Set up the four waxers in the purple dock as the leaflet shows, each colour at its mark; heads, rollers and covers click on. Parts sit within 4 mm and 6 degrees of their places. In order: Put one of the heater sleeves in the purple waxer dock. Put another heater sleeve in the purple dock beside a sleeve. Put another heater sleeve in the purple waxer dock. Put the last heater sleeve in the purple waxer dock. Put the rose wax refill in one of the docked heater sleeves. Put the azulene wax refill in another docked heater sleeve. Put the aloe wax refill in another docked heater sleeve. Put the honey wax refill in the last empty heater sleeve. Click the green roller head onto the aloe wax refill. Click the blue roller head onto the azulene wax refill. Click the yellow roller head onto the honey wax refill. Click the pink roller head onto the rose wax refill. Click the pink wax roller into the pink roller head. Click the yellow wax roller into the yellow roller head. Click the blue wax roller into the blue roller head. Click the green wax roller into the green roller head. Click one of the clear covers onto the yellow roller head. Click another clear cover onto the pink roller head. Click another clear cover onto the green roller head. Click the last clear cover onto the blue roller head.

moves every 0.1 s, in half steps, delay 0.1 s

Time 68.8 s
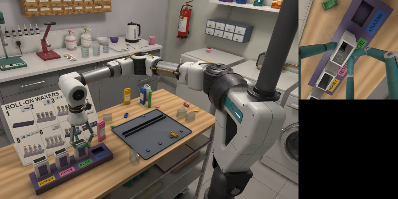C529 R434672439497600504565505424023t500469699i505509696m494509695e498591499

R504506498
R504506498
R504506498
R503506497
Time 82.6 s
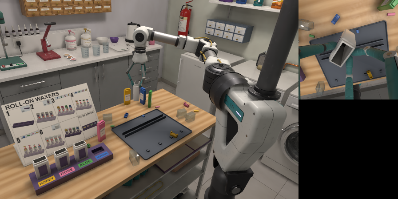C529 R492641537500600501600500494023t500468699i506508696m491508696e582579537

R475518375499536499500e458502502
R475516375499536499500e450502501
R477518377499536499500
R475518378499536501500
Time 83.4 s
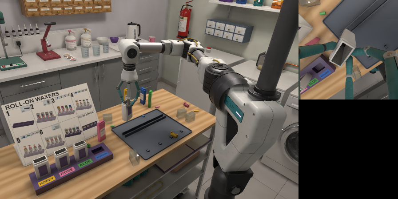C529 R482648493500600501587500451023t500468699i506508696m491508696e561581537

R468520383499532501500
R453520393499528501500
R438522401500524503500
R422524411500522506500e397510456
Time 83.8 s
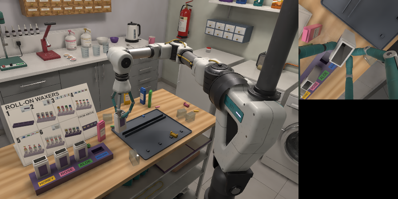C529 R475653473499600501576501435023t500468699i506508696m491508696e543582533

R415526415502518507500e401508451
R420528425500516506500
R433532434500512506500
R448534450
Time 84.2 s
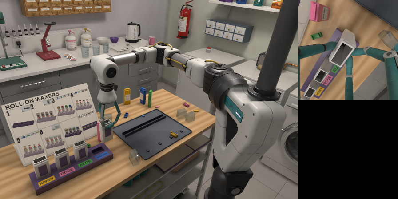C529 R459658458497600502568503427023t500468699i506508696m491508696e523584523

R463532464
R475526477
R486518485
R492508490
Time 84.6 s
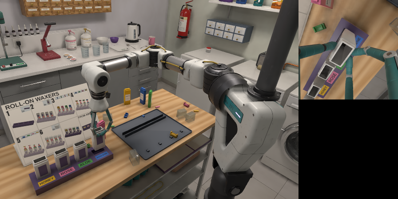C529 R452664452496600502566504425023t500468699i506508696m491508696e515587517

R497502494
hold
R503498497
hold
hold
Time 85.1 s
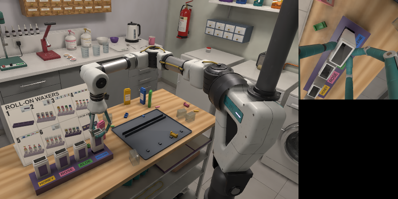C529 R451666452495600502566504425023t500468699i506508696m491508696e514588516

hold
R503498500
R501500501
R503502503499500501500
R503502503
R503502503497498500500
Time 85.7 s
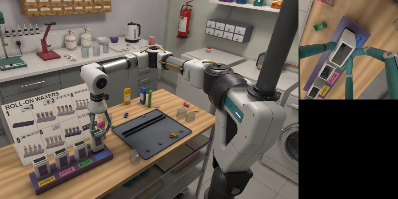C529 R451666452495600501566504425023t500468699i506508696m491508696e514588516

R503502503
R501504501
R501506499
R501506499
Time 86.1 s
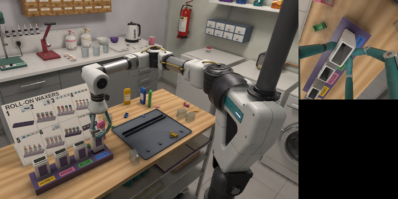C529 R451667453495600500567503426023t500468699i506508696m491508696e515588517

R503506497
R504506498
R504506498
R504506498
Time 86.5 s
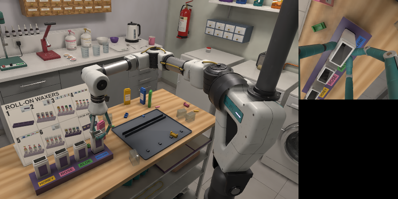C529 R451669453495600500567503426023t500468699i506508696m491508696e515589517

R503506497
R503506497
R501506499
R503506500
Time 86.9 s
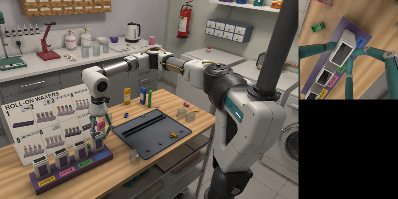C529 R451671453495600500567503426023t500468699i506508696m491508696e515589517

R503508500
R503508497
R503506497
R503506497
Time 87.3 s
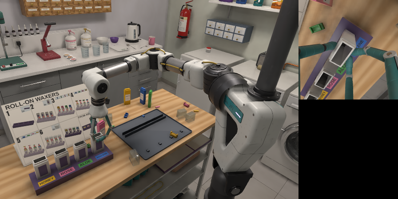C529 R451673453495600500567503426023t500468699i506508696m491508696e515590517

R503506500
R503506500
R501506499
R501504499
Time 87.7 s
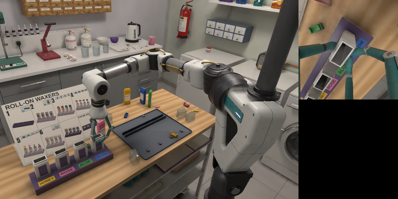C529 R451674453495600500567503426023t500468699i506508696m491508696e515591517

hold
R501496499
hold
hold
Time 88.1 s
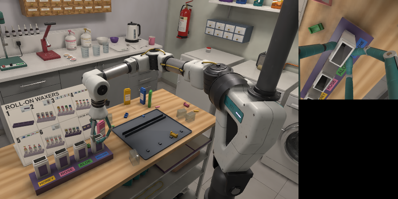C529 R451675453495600500567503426023t500468699i506508696m491508696e515591517

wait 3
R503498497t500530491i500481496m500483497
Rt500513497i499494499m501494499
Rt500499500i501500500m499500500
Ri501500500m499500500
Rt500498500i502500500m498500500
Rt500499500i503501500m497501500
Rt500496500i506502501m494502501
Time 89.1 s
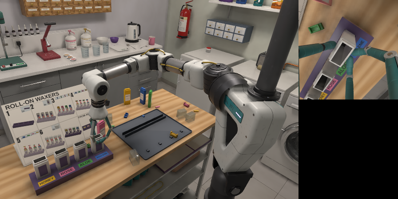C529 R451675453495600500567503426027t500465699i506510696m491509696e515591517

Rt500490500i521508502m480509502
Rt500489500i524509502m479509502
Rt500494501i519507502m484507502
Rt500500501m493503501
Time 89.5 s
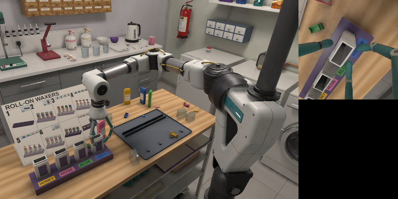C529 R451675453495600500567503426058t500456699i525516698m474516698e515591517

Rt500503501
Rt500504500
Rt500504499m499500500
Rt500504499i501500500
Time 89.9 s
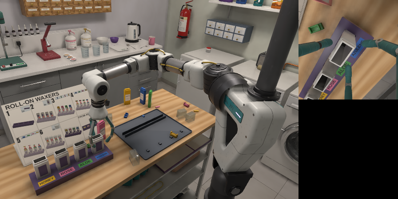C529 R451675453495600500567503426067t500457700i533519699m467519699e515591517

hold
hold
R504482498
R503464500t500501500i499499500m501499500
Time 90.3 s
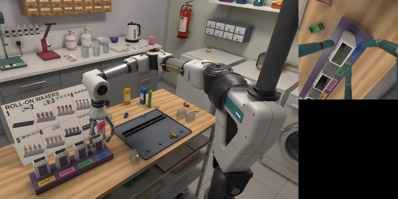C529 R451675453495600500567503426065t500461699i534519699m466519699e515591517

R502440507500498500500t500502500i497498500m503498500
R501426517500494497500t500510499i487493498m513493498
R498428538500488494500t500503500i497499500m503499500
R496446561501482493500t500503500i496498500m504498500
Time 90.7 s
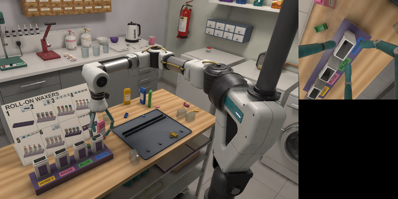C529 R451664455496600500569503427050t500467699i526515698m474515698e516588518

R491468581503478494500t500499501i504502501m496502501
R493486591501474496500
R493496591501474499500
R494500584500476500500
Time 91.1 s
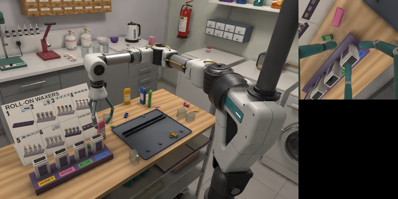C529 R449659470500600500578500438054t500466700i529516699m472516699e521586521

R495502568501482501500
R497506554501488501500
R498506536
R500504524500496500500
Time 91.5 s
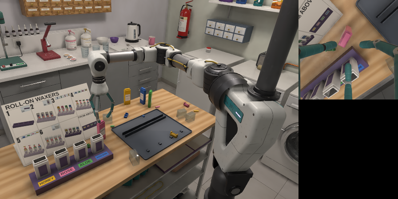C529 R448660482499600500585500447054t500466700i529517699m471517699e526586525

R501500511
R500500506
hold
hold
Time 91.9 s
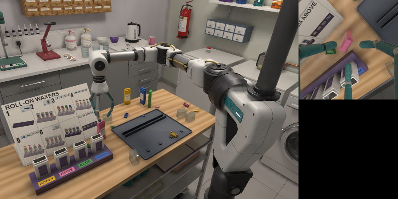C529 R448661485500600499585500448054t500466700i529517699m471517699e528586526

hold
R503504497t500501500i499500500m501500500
R503514497503500500500t500504499i495497499m505497499
R503526497t500501500i499500500m501500500
R501534496
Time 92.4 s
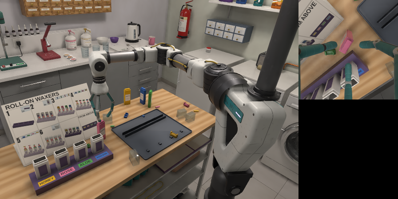C529 R448662485500600500585500448051t500468699i528516699m473516699e527586525

R503538497
R501536499
R503530500
R501522499e500500500
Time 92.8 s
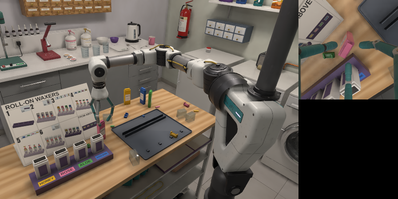C529 R447669485500600501585500448051t500468700i528516699m473516699e527588525

R503514497
R503508497
hold
hold
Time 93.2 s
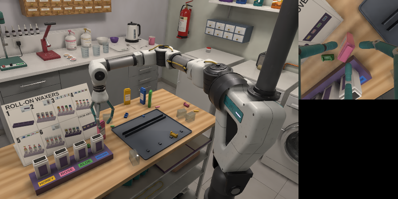C529 R447673485500600501585501448051t500468700i528516699m473516699e526588525

hold
R501498499
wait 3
Rt500505500i496498500m504497500
hold
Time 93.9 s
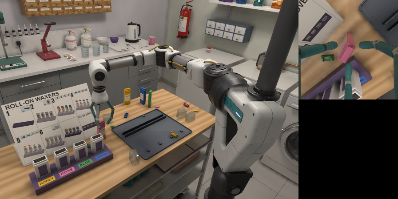C529 R447674485500600501585501448051t500468700i528516699m473516699e526588525

Rt500505500i496498500
Rt500505500i496497500m504498500
Rt500505500m504498500
Rt500505500i497498500
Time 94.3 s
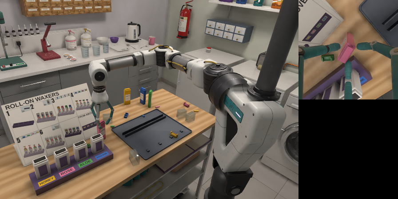C529 R447674485500600501585501448038t500476700i522513699m478513699e526588525

Rt500505500i496498500m504498500
Rt500505500
Rt500505500i496498500m504498500
Rt500499500i501500500m504497500
Rt500499500i501500500
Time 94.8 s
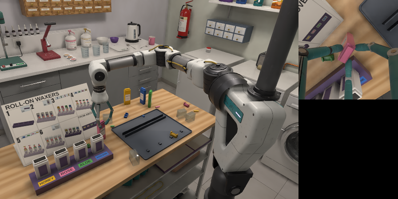C529 R447673485500600501585501448029t500481700i518511699m482511699e526588525

Rm504497500
Rt500505499i496497499m502498499
Rt500511497i489494497m508494497
Rt500516495i484490494m514490494
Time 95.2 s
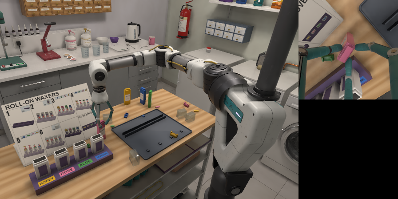C529 R447673485500600501585501448028t500480700i519511699m484510700e526588525

Rt500515495i486490495m516489494
Rt500516495i490490496m514488494
R504496498t500515495i493490497m510488495
Ri494490497m507487496
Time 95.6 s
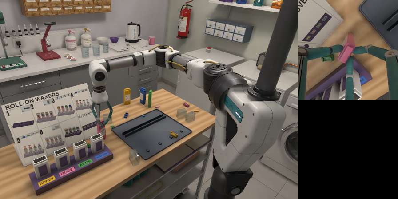C529 R447674485500600501585501448018t500482699i510509697m491510698e526588525

Ri495489497
Rm506486496
hold
hold
R501474499i496489498m506486496
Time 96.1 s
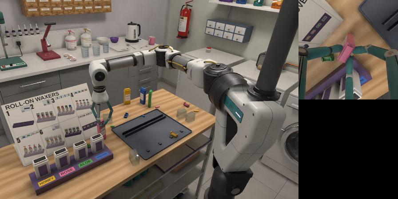C529 R447674485500600501585501448018t500481699i511509697m490509698e526588525

R501448499
R503414497t500517495i497489498m505486496
R504388496
R503374494
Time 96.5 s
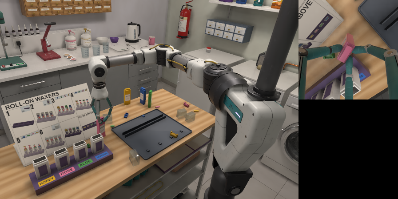C529 R447666485500600501585501448018t500481699i511508698m490508698e527587525

R498372487i498489497m504486496
R489384471
R478398450500502500500
R466424427501508499500i499488498e438478461
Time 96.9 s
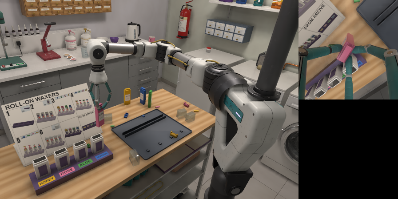C529 R447645483499600500585501448018t500480700i511508698m490508698e525582524

R457452407503514500500e426482447
R451476394503518500500
R447492388503522503500
R447496388503522503500
